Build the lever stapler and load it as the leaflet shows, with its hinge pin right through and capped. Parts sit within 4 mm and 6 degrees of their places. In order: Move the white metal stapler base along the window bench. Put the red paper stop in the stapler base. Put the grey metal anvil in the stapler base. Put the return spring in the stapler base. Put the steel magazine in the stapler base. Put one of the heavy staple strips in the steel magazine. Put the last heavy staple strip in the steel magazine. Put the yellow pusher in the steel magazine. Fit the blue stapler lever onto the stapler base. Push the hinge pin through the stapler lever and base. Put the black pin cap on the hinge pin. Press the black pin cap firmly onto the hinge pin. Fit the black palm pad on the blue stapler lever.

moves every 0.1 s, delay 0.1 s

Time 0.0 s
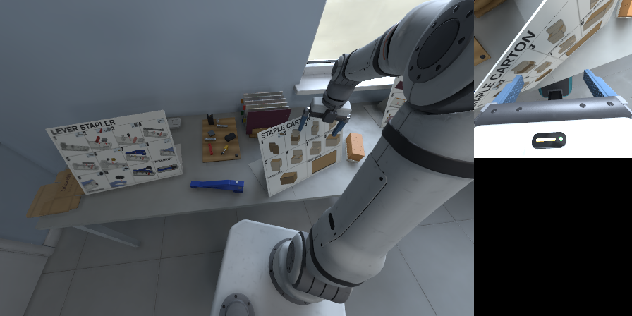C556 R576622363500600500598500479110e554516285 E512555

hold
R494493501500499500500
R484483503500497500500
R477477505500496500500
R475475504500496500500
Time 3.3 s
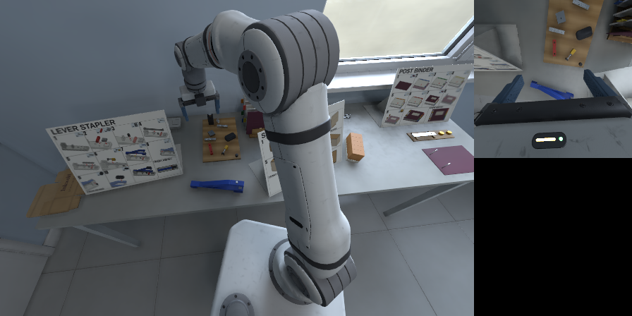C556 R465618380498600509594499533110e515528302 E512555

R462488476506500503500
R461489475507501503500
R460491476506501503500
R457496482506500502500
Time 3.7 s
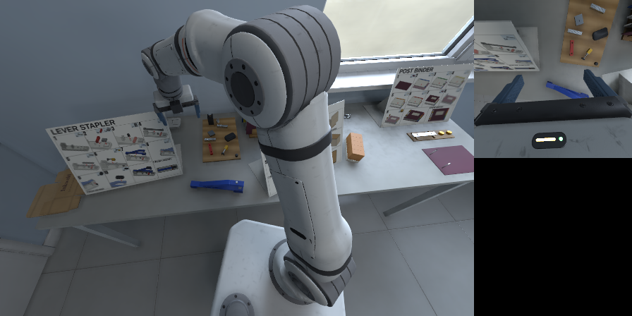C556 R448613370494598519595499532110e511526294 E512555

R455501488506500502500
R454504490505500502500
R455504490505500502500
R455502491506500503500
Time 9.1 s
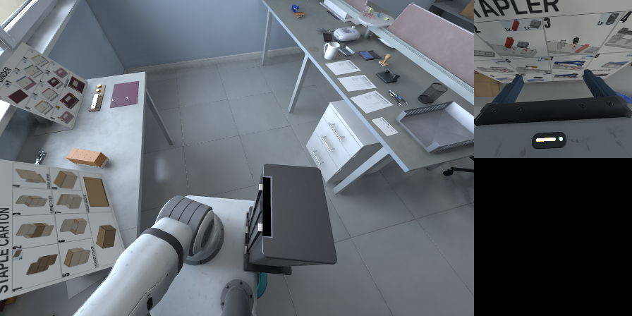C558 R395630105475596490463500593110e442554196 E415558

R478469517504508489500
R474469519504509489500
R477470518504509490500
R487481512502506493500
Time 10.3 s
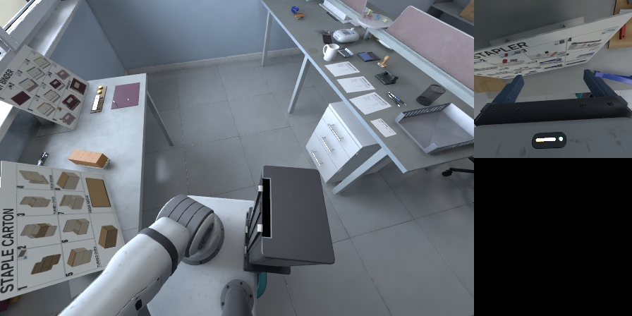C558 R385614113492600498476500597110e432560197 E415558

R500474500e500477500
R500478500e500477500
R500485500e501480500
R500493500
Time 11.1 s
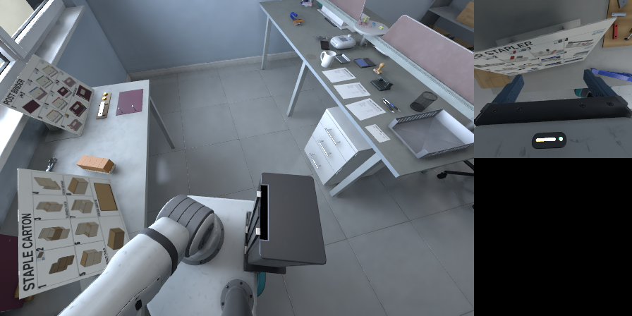C558 R385615113492600498476500597110e432560197 E415558

hold
R499500501
B500500502
R499499501 B500500504
R498499501 B500500506
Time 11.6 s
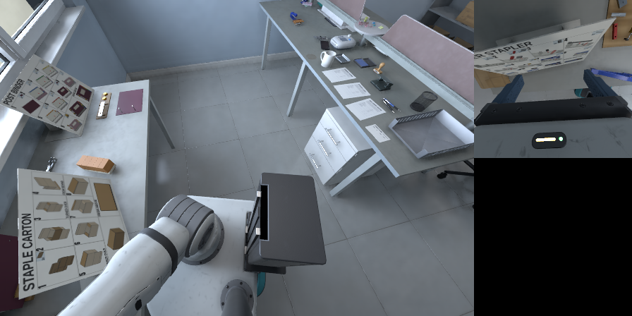C558 R384615114492600498476500597110e432559197 E415558

R498500501 B500500509
R498500501500501500500 B500500512
R499500502 B500500514
R496500503 B501500515
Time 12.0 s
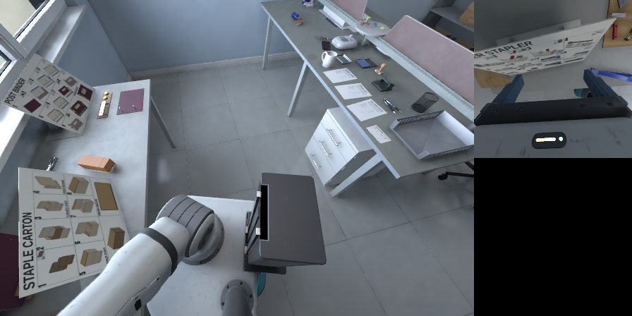C558 R383615114492600499477500597110e431559197 E415558

R493500504500501500500 B501500517
R491500505500502500500 B501500519
R491500506500502500500 B501501521
R489499508500502500500 B500501523
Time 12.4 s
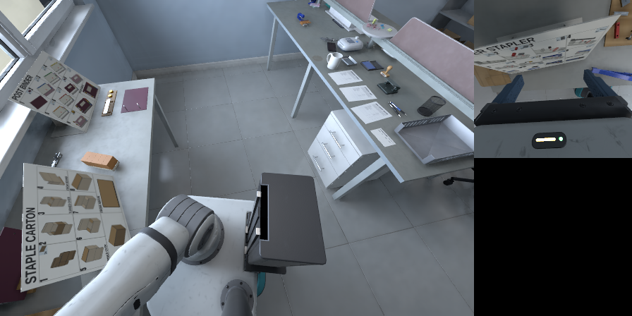C558 R380615116492600499479500598110e430559198 E415558

R488500508500502500500 B500501524
R487500509500502500500 B500501526
R485500510500503500500 B501501527
R484500511500503500500 B500501528
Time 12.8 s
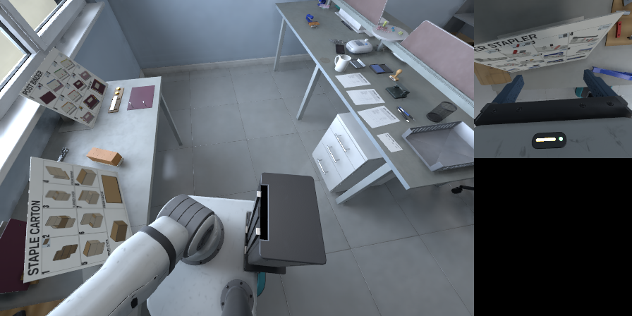C558 R375615120492600499482500598110e428558200 E415558

R484499512500503500500 B500501530
R483499514500503501500 B500502531
R482500514500504501500 B500502532
R481500514500504500500 B500502533
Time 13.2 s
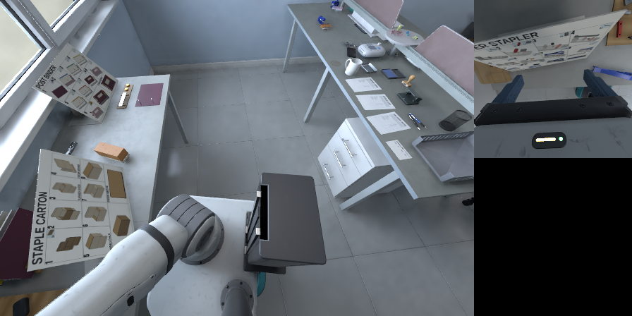C558 R368615125491600499487500599110e425557203 E415558

R481500515500504500500 B501503534
R479500517500504500500 B500503535
R479500519500504500500 B500503535
R480500519500504500500 B500504535
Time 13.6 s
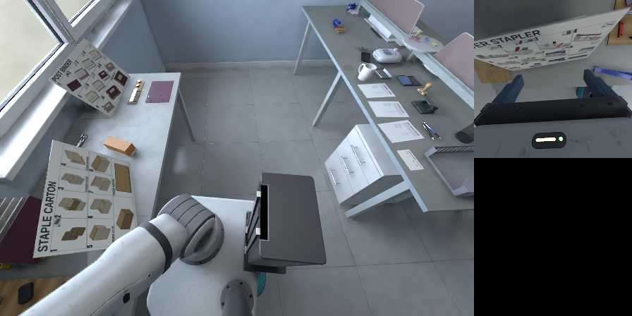C558 R359615132491600500493500600110e421556206 E415558

R478500519500505500500 B500504536
R478500520500505500500 B500505536
R479500522500505500500 B500505535
R478499523500505500500 B500506536
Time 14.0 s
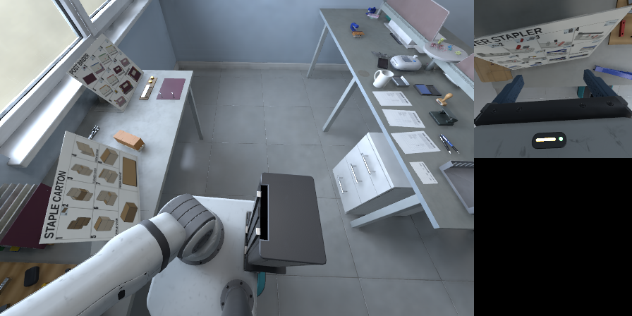C558 R350615141492600500500500600110e417555211 E415558

R478499522500505500500 B500506536
R478501523501505500500 B499506535
R479500525500505500500 B499507536
R481499524500505500500 B499508535
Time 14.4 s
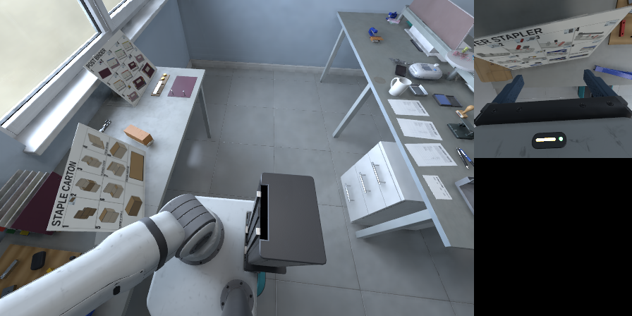C558 R341615151492600501508500600110e412555215 E415558

R480500524500505500500 B500508535
R480501525500504500500 B500509535
R482499525500504500500 B500509535
R483500524501505500500 B500510534
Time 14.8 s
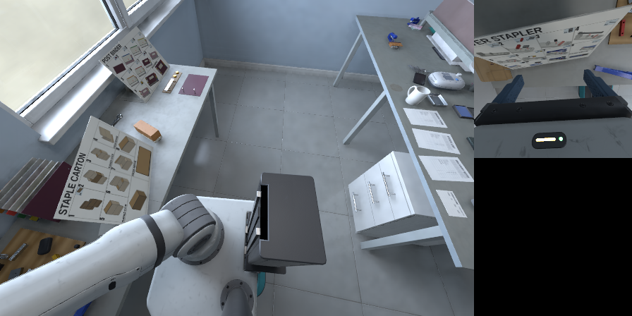C558 R332615162492600501514500599110e409554220 E415558

R483500524501505501500 B501511534
R483500524500505501500 B502511533
R483500525500505500500 B501512531
R484500527500505500500 B500512529
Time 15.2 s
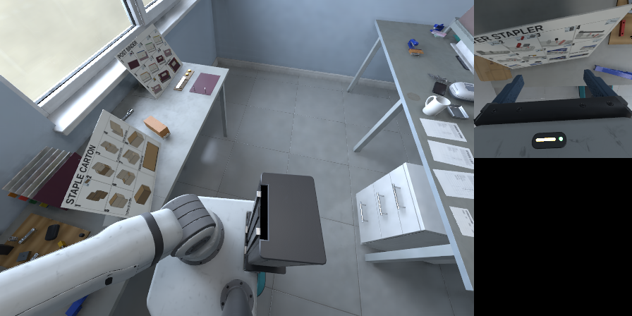C558 R325615172492600502522500598110e405553225 E415558

R485500526500505500500 B500513529
R486500524500504500500 B500514529
R488499522500504500500 B501514529
R489500521500504500500 B502515528
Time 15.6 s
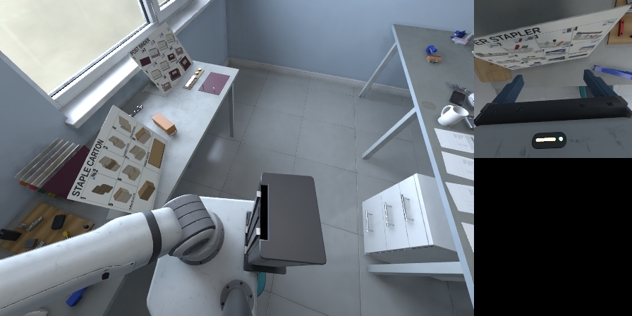C558 R318615183492600503528500596110e402553230 E415558

R489500521500504500500 B503516526
R489499521500504500500 B503516524
R490499521500503500500 B503517523
R490501520501503500500 B503517521
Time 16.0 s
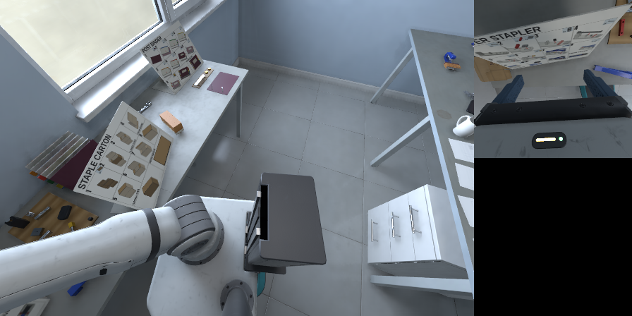C558 R314614192492600503534500594110e400552235 E415558

R492500519500503500500 B503518521
R493500517500503500500 B504518519
R493499516500503500500 B504519518
R494500514500503500500 B504519516
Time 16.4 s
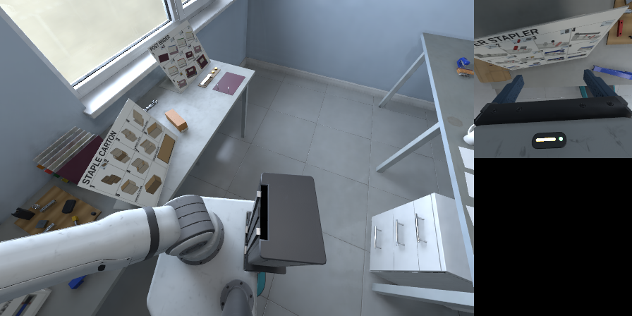C558 R310615201492600503539500592110e398552239 E415558

R494500514500503500500 B504519515
R495500513 B504520513
R495501512500502500500 B504520510
R496500511500502500500 B505521509
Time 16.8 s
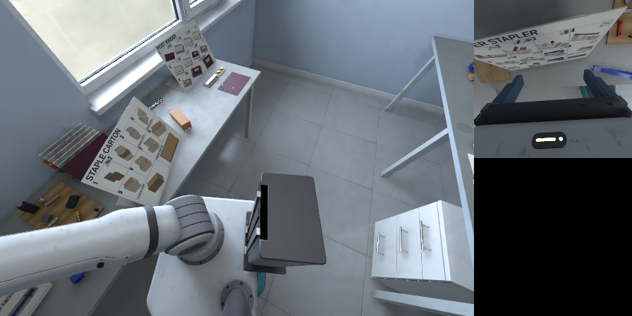C558 R308615206493600504541500591110e397552241 E415558

R498499509 B504521507
R498500507501501500500
R497500509500502500500 B504522502
R496500510500502500500
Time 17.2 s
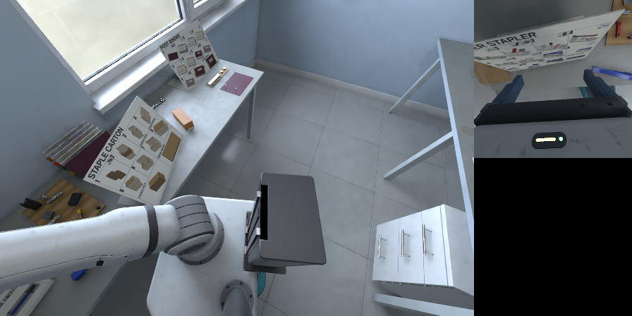C558 R306615210493600504544500590110e397552243 E415558

R497500510500502500500 B504522502
R500499508 B504522502
R500499505500501500500 B505522504
R501500503 B505522505
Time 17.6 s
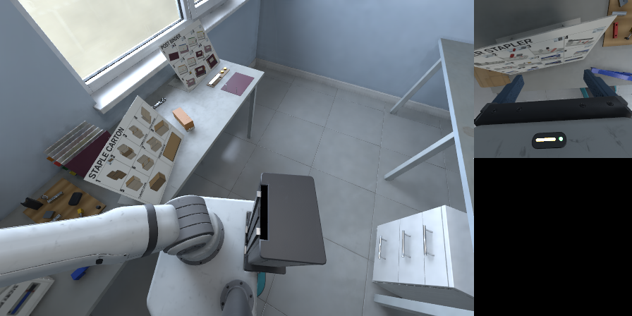C558 R306615214493600504546500589110e397551244 E415558

R501500503 B505522503
R500500506500501500500 B506523504
R501499507 B507523506
R502499506500501500500 B507523504
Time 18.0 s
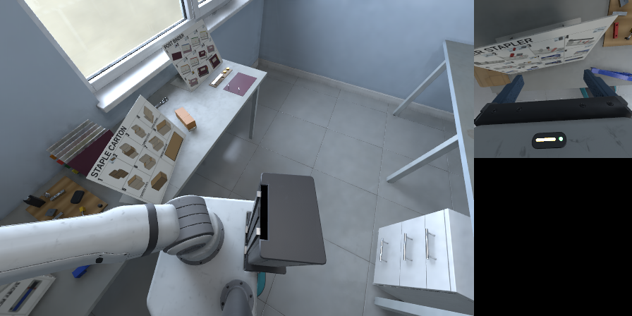C558 R306615216493600504547500588110e397550245 E415558

R501500509500502500500 B507524503
R501499511500502500500 B507524505
R502499509500502500500 B508524506
R502500509 B508525508
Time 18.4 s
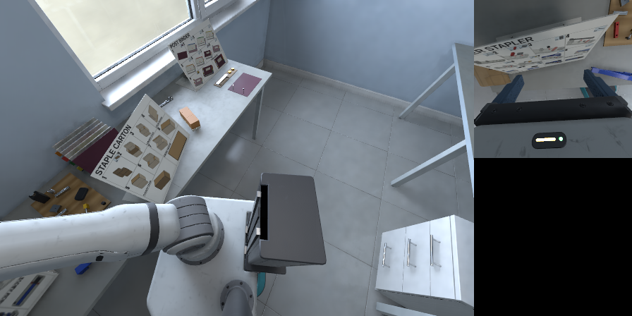C558 R306615219493600504549500587110e398548247 E415558

R502500509500502500500 B509525508
R503500512 B509525508
R503499513500502501500 B509526507
R502500515500503500500 B510526508
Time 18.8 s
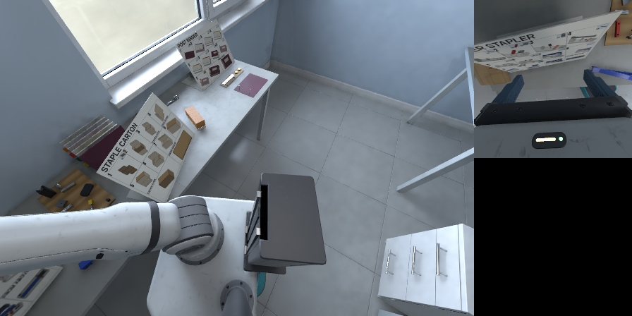C558 R307615224493600504551500586110e399545250 E415558

R502500516500503500500 B510527509
R502500515501503500500 B510527507
R503499519500503500500 B511528507
R504500519500503500500 B511528507
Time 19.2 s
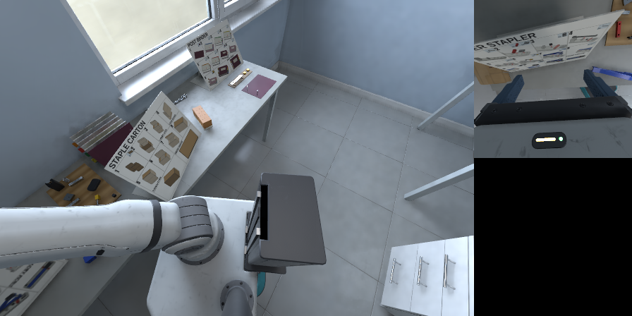C558 R308615231493600505555500584110e401543253 E415558

R503500520500504500500 B511529506
R504500521500504500500 B511529507
R504500521500504500500 B512529507
R505500521500503500500 B512530507
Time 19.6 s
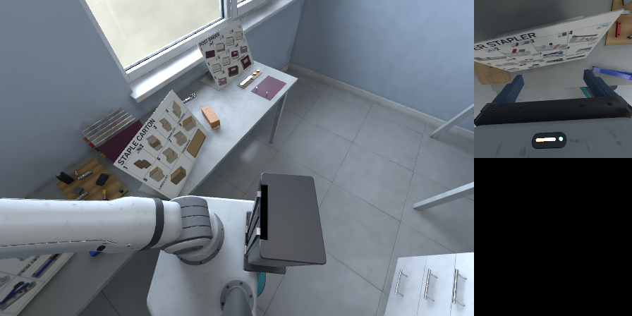C558 R310615239493600505559500580110e403540257 E415558

R506500521500503500500 B512530507
R507499522500504500500 B512531507
R506499522500504500500 B513531508
R506501521501504499500 B512532509
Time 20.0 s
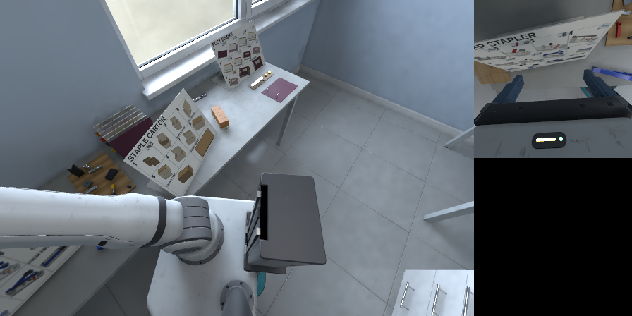C558 R312615249493600505564500577110e405536262 E415558

R508500522501504500500 B512532511
R509499521500504500500 B513533511
R510499523500504500500 B513534512
R509500523500504500500 B513534512
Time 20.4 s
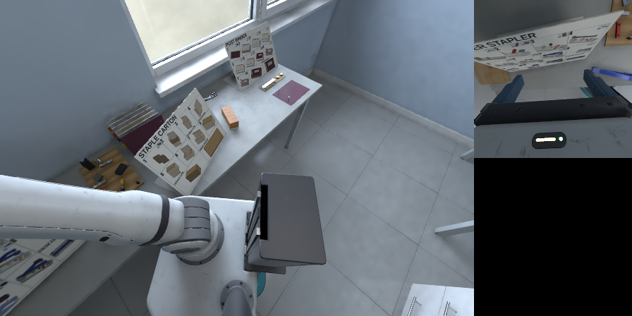C558 R316615258494600506568500573110e409533266 E415558

R511500523500504500500 B513534514
R510500524500505500500 B513535513
R511500524500505500500 B513536514
R511500524500505500500 B514536516
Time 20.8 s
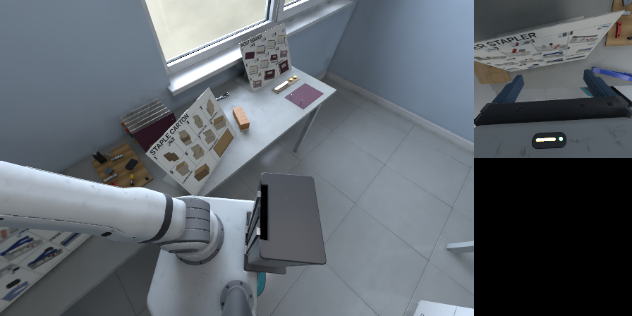C558 R320615268494600506573500568110e413530270 E415558

R513500523500504499500 B514537516
R513500524500504499500 B514538516
R513499525501505500500 B513538517
R514499525501505500500 B513539517
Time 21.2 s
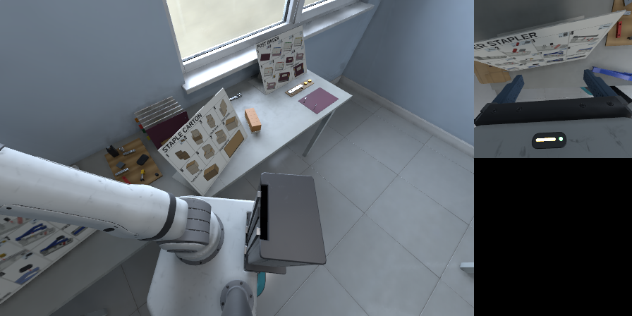C558 R326615279495600506577500563110e417527274 E415558

R515500525500505500500 B513539516
R515500525500505500500 B513540517
R516500526500505500500 B513540517
R517500525500505500500 B513541518
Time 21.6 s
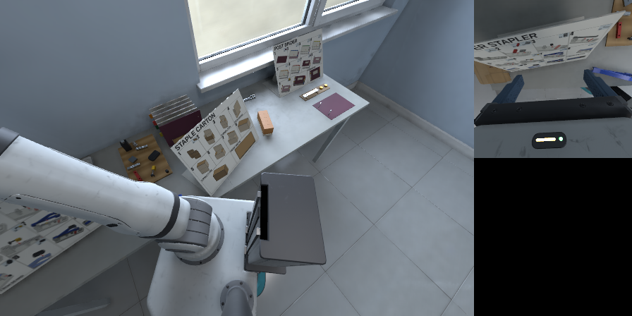C558 R332615289495600507582500557110e422524277 E415558

R517500525500505500500 B513541517
R517500525500505500500 B513542517
R518500524500505499500 B513543517
R519500524501506499500 B512543518
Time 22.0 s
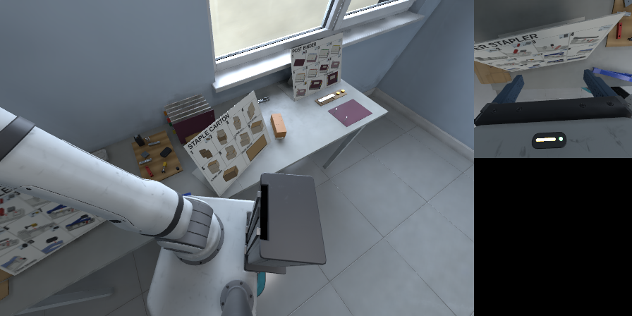C558 R340615300496600507586500551110e427522281 E415558

R519499523501506500500 B512544518
R520500522500505500500 B512544518
R520500523500505500500 B512545518
R520501523500505500500 B511545518
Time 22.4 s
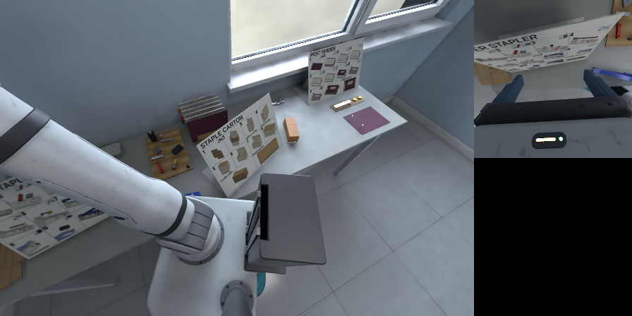C558 R348615310496600508590500544110e432519283 E415558

R521500523500505500500 B511545517
R522499523500505500500 B511546517
R521500521500505499500 B511546516
R522500520501505499500 B510547517
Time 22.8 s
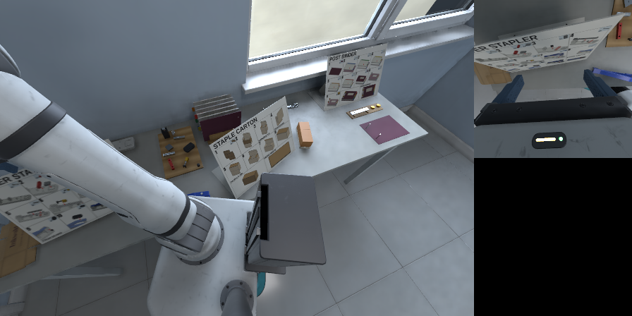C558 R357615320497600508593500537110e438518285 E415558

R522500521501505500500 B510547516
R523499520500505500500 B510547516
R523500519500505500500 B510548515
R522501518500505500500 B509548516
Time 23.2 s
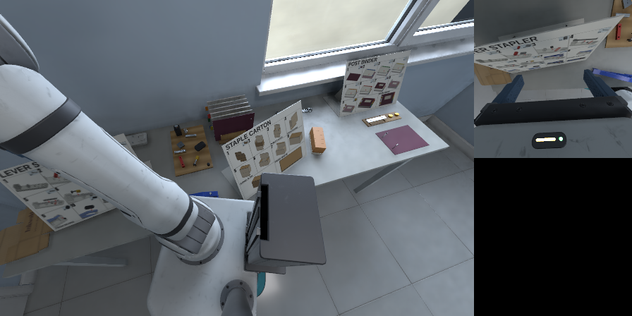C558 R367615329498600508595500530110e443516287 E415558

R522499518500505500500 B509548516
R522499517500505499500 B508549515
R522500516500505499500 B508549514
R522500516500505500500 B508549513
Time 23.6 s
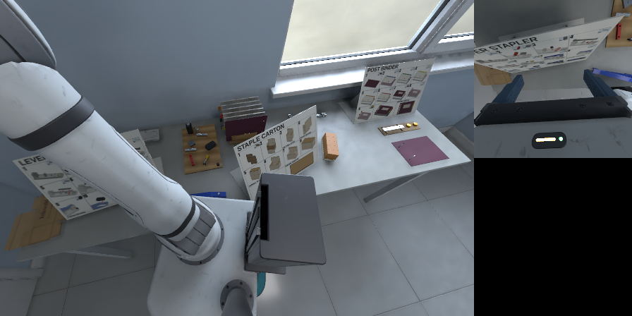C558 R377615336499600508597500523110e448515287 E415558

R523500516501504500500 B508550513
R522500515501504500500 B507550513
R522500513500504500500 B507550512
R522500513500505500500 B507550511
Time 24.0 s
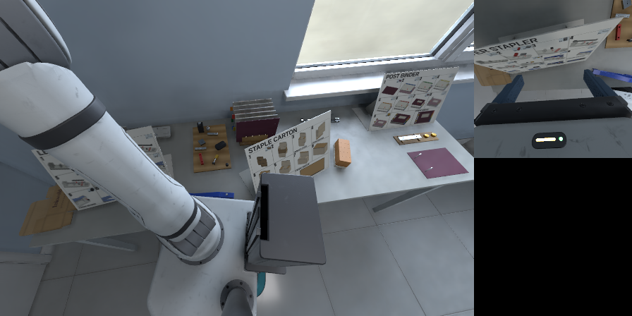C558 R386615343498600509599500516110e453514287 E415558

R521500513500505499500 B506551511
R521500513500504499500 B505551510
R521500512500504500500 B505551509
R521500511500504500500 B505551509
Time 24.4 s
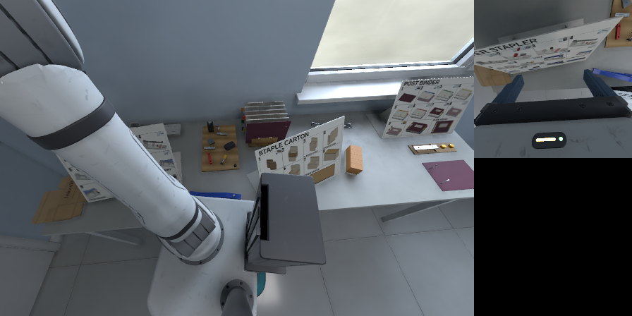C558 R395615348499600508600500510110e456513287 E415558

R519500510500504500500 B505551508
R519500510500504500500 B504551507
R519500510500503500500 B503551506
R518499509501503499500 B503552505
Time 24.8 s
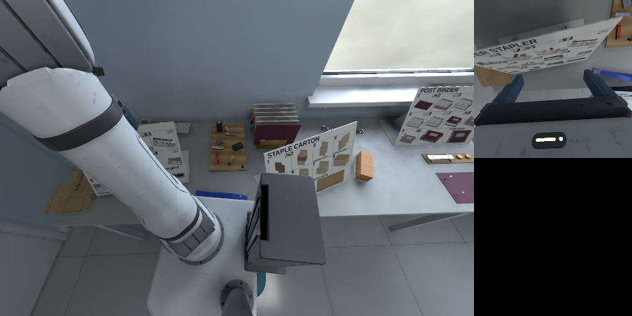C558 R404615353500600508600500504110e459513286 E415558

R517500508501504499500 B503552504
R517500508500504500500 B502552502
R517500508500503500500 B501552501
R516500507500503500500 B502552501
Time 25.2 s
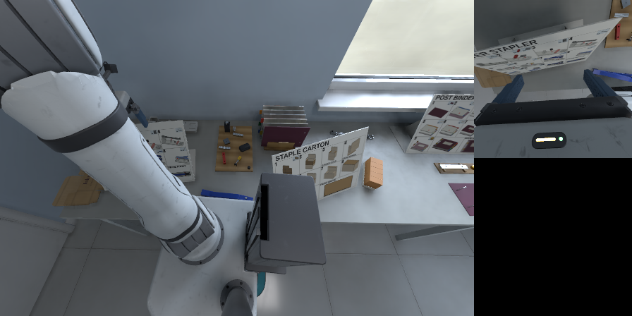C558 R412615356500600508600500498110e461513286 E415558

R514500506 B502552501
R513500506500502499500 B501552499
R514500506500503500500 B500552498
R513500504500503500500 B501552501
